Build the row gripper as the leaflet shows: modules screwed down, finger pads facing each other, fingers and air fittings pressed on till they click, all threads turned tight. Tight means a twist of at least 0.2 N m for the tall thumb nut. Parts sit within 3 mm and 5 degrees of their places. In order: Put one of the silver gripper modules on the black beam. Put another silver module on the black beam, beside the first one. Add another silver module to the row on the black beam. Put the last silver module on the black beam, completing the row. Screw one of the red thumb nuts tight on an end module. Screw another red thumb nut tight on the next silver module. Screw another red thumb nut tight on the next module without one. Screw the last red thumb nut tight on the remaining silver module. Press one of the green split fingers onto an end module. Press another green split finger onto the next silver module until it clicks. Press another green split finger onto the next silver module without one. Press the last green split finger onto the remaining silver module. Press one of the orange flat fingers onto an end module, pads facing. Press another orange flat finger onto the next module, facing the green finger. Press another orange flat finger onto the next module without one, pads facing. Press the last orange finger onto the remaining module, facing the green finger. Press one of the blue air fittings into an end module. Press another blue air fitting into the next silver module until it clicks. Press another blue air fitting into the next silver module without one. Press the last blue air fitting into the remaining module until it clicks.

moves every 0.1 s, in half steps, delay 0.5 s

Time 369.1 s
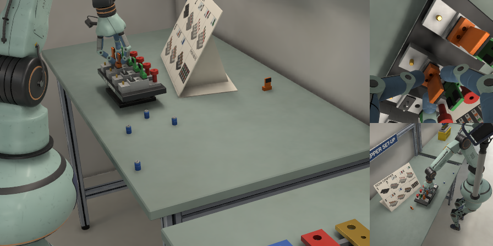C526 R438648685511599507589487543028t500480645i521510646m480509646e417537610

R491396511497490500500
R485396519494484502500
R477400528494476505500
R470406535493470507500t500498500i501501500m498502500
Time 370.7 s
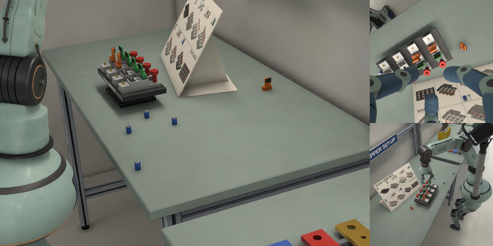C526 R425590700500600500559500581035t500475647i522513647m478513646e411539615

R500530500499500501500e500538503
R499542499e500552503
R497548500e499548499
R500548500e499546499
R503542500e499544499
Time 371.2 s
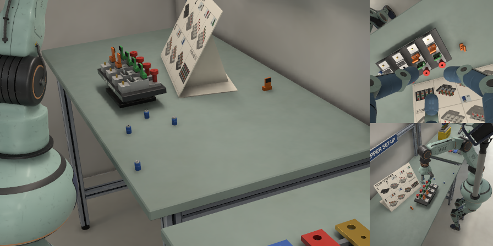C526 R424590700500600500559500581035t500475647i522513647m478513646e411539615

R500536500e499542499
R500534500e500542500
R500536500e500542500
R501540501e500540500
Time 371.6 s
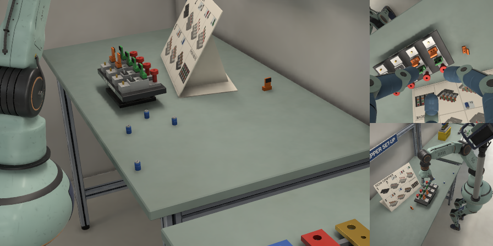C526 R424600700500600500559500581035t500475647i522513647m478513646e411550615

R501540501e500538500
R500536500e501536499
R500536500e500536497
R500536500e501536499
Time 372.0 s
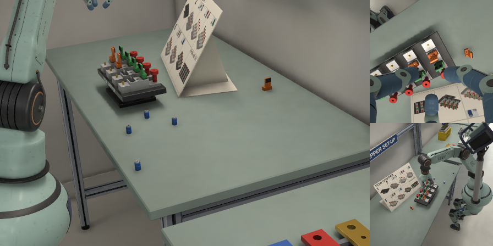C526 R424608700500600500559500581035t500475647i522513647m478513646e411559615

R500532500e501536499
R500520500501500499500e500534500
hold
hold
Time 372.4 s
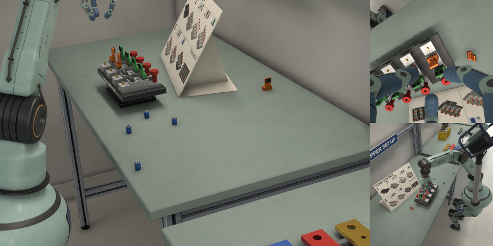C526 R425617700500600500559500581035t500475647i522513647m478513646e412567615

hold
hold
hold
B501501500
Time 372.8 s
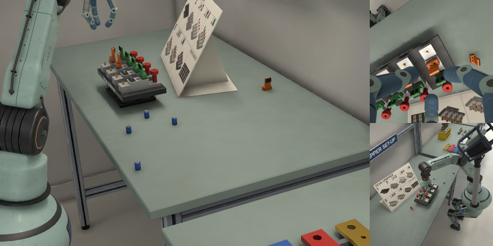C526 R425623700500600500559500581035t500475647i522513647m478513646e412574615

B505505500
B513512500
B521519500
B527526500
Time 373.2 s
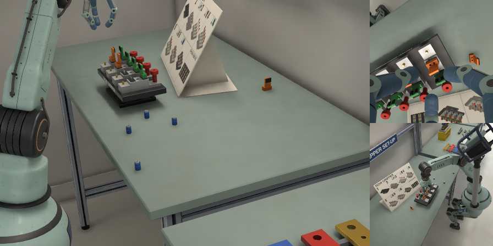C526 R425622700500600500559500581035t500475647i522513647m478513646e412574615

B532530500
B534532501
B534533501
B533531500
